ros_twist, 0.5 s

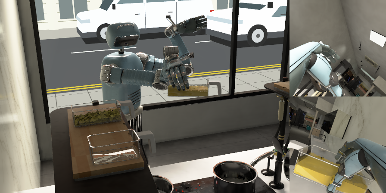R 630 -455 616, 43 -18 -88, 33 -88 34, 82, tips 15 40 128, 24 139 127, 6 138 127, -12 138 122, -28 149 106. L 429 121 816, 27 -96 7, -91 -28 -29, 108, tips 16 -23 126, 25 -155 127, 7 -155 127, -11 -156 122, -28 -156 103. Camera 1172 -1759 1050, -47 82 -32, 87 49 -3

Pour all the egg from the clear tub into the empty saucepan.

right_twist: {linear: {x: -0.001, y: 0.001, z: -0.001}, angular: {x: 0.00, y: 0.01, z: -0.02}}
right_gripper: {position: 0.066}
right_thumb: {thumb_x: 0.002, thumb_y: 0.000, thumb_z: 0.001}
right_index: {index_x: 0.001, index_y: 0.002, index_z: 0.002}
right_middle: {middle_x: 0.000, middle_y: 0.000, middle_z: 0.000}
right_ring: {ring_x: 0.000, ring_y: 0.000, ring_z: 0.000}
right_little: {little_x: -0.002, little_y: 0.003, little_z: -0.001}
left_twist: {linear: {x: 0.000, y: 0.000, z: 0.000}, angular: {x: 0.00, y: 0.00, z: 0.00}}
left_gripper: {position: 0.108}
left_thumb: {thumb_x: 0.000, thumb_y: 0.000, thumb_z: 0.000}
left_index: {index_x: 0.000, index_y: 0.000, index_z: 0.000}
left_middle: {middle_x: 0.000, middle_y: 0.000, middle_z: 0.000}
left_ring: {ring_x: 0.000, ring_y: 0.000, ring_z: 0.000}
left_little: {little_x: 0.000, little_y: 0.000, little_z: 0.000}
